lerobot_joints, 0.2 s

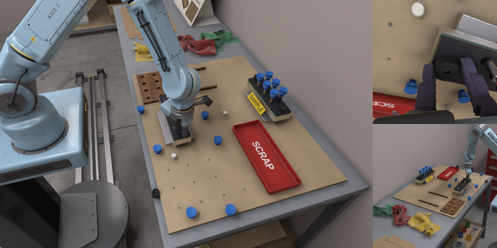R joints -10 44 -32 118 37 35 84, 492 -110 93, 0 0 -100, -51 86 0, 29. Torso joints 530. Base. Camera 368 -617 683, 18 66 -73, 96 -27 -2
{"j1.pos": -9.6, "j2.pos": 44.1, "j3.pos": -31.8, "j4.pos": 118.4, "j5.pos": 37.0, "j6.pos": 35.3, "j7.pos": 84.2, "grip.pos": 41, "t1.pos": 530.4, "forward.pos": 0.0, "left.pos": 0.0, "turn_left.pos": 0.0}

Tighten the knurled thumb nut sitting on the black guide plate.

{"j1.pos": -9.7, "j2.pos": 44.1, "j3.pos": -31.7, "j4.pos": 118.5, "j5.pos": 37.0, "j6.pos": 35.2, "j7.pos": 84.1, "grip.pos": 58, "t1.pos": 530.4, "forward.pos": 0.0, "left.pos": -0.1, "turn_left.pos": 0.0}
